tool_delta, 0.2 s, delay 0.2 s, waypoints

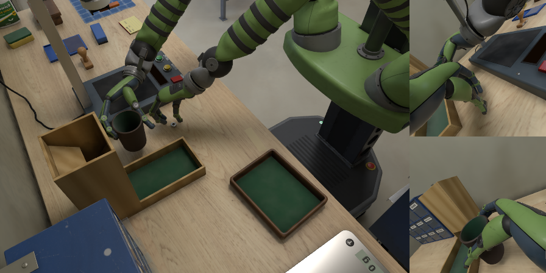R -224 650 520, 33 42 -84, -90 -11 -41, 82, tips 15 -11 145, 23 85 144, 6 85 144. L -130 723 616, -14 99 -2, 98 14 12, 31, tips 15 -19 147, 23 -65 144, 6 -65 144. Camera 1656, -4 80 60, 100 4 0

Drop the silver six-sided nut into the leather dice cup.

R500500500500500500485t500510503i499492499m500495499 L501501511500500500494t500494500i500503499m500500500
